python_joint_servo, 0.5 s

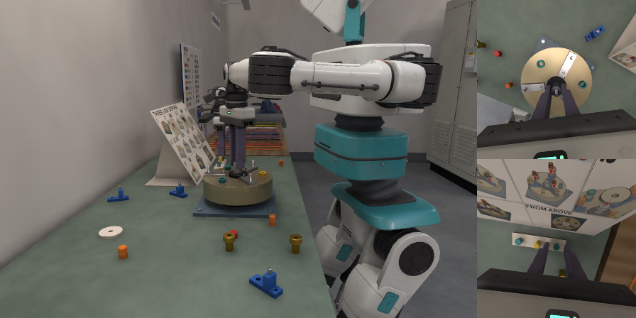R joints 68 84 -75 95 -93 84 24, 394 -510 866, 0 0 -100, -22 -98 0, 38. L joints 94 6 -89 95 -86 91 111, 387 -46 944, 0 0 -100, 37 -93 0, 25. Torso joints 350. Base. Camera 509 881 1192, -13 -96 -24, -99 14 -1
right.servo_j([1.184, 1.470, -1.307, 1.667, -1.619, 1.458, 0.415])
right.gripper.move(0.038)
left.servo_j([1.634, 0.107, -1.552, 1.651, -1.506, 1.588, 1.929])
left.gripper.move(0.025)
torso.move(0.350)
base.move(0.000, 0.000, 0.000)

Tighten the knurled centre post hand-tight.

left.servo_j([1.617, 0.103, -1.534, 1.647, -1.520, 1.607, 0.876])
left.gripper.move(0.000)
